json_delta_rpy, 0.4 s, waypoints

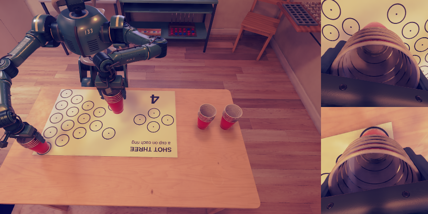R 620 -201 112, 0 0 -100, -1 -100 0, 94. L 472 230 297, 0 0 -100, 1 -100 0, 91. Base. Camera 1020 452 975, -58 0 -81, -1 100 1

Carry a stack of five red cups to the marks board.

{"right": {"position": {"x": 0.0, "y": 0.0, "z": -2.0}, "rotation": {"roll": 0.1, "pitch": 0.1, "yaw": 0.0}, "grip": 0.99}, "left": {"position": {"x": 0.2, "y": -0.1, "z": 0.1}, "grip": 0.80}}
